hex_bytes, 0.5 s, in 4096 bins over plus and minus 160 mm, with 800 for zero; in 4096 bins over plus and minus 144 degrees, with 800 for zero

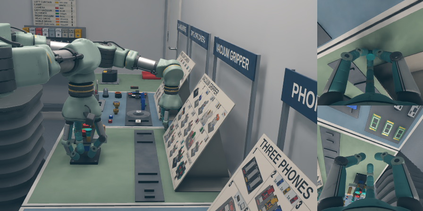R -178 373 821, 0 100 0, -99 0 10, 25, tips 0 -21 146, 18 11 147, -18 10 147. L 63 503 1374, 0 100 0, 99 0 16, 15, tips 0 16 147, 12 -7 147, -14 -8 146. Base. Camera 523, 1 28 96, 100 -4 0

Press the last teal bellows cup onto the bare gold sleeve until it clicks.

800800800800800800D248008008008008008008008008007EE5936FC801802824FEF8007F47F9800800800800800800800800800
